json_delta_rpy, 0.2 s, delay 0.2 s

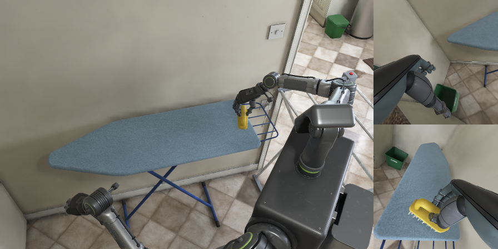R 445 -626 1004, 0 -1 -100, 88 47 -1, 20, tips 19 37 147, 25 75 149, 5 74 149, -15 73 145, -33 72 130. L 729 265 1072, 0 0 -100, -100 0 0, 114, tips 18 13 147, 25 -124 148, 5 -124 149, -15 -125 145, -33 -123 122. Camera 76 652 2313, 33 -59 -74, -87 -50 1

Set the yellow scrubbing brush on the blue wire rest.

{"right": {"position": {"x": -20.4, "y": -32.7, "z": -12.3}, "rotation": {"roll": 0.4, "pitch": -0.3, "yaw": 5.2}, "grip": 0.04}, "left": {"position": {"x": 0.0, "y": 0.1, "z": 0.0}}}
